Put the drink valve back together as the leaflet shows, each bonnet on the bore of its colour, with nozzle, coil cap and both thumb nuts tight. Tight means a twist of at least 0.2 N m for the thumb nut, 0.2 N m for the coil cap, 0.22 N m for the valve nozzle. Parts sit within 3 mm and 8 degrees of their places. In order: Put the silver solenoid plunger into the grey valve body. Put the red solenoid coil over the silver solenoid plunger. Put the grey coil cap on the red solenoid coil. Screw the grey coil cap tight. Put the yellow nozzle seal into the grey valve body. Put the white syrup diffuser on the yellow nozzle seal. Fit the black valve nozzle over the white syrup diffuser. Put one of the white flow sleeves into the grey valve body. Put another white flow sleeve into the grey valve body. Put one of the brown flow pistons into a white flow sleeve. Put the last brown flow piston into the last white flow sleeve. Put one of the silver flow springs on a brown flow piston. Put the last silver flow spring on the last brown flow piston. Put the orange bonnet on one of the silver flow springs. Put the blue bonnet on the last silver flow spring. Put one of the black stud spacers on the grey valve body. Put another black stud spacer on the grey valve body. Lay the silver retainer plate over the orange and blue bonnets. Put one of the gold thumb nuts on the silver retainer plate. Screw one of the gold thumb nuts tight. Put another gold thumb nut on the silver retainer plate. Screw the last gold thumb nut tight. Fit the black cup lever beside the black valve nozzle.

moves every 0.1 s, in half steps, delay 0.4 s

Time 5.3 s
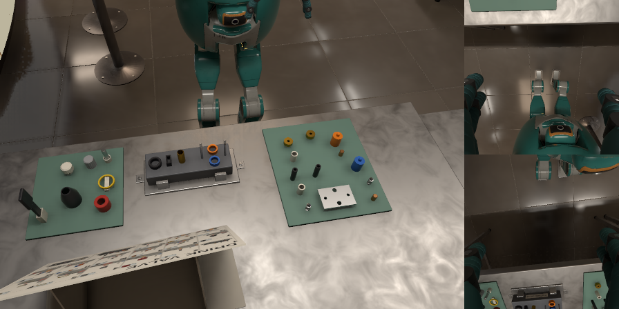C555 R473637484500600500600500509126t500425646i512574647m488574647e406609468 L529633450500600500400500491126t500575645i512426647m488426647e590610476

hold
B503499500
B512495502
B524490504
B536486505
B546482506
B553479508
B558477508
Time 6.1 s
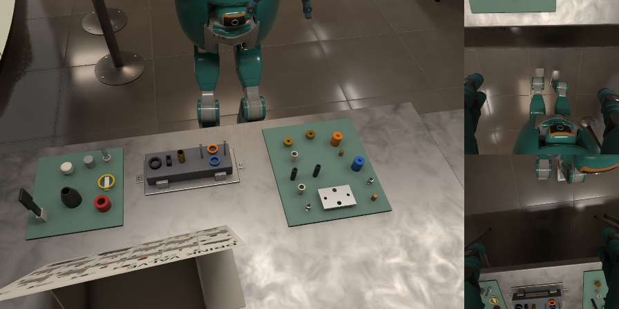C555 R472637480500600499600500509126t500425646i512574647m488574647e405609462 L528633447500600499400500490126t500575645i512426647m488426647e589610471

B559477508
B558477508
B554479508
B548482507
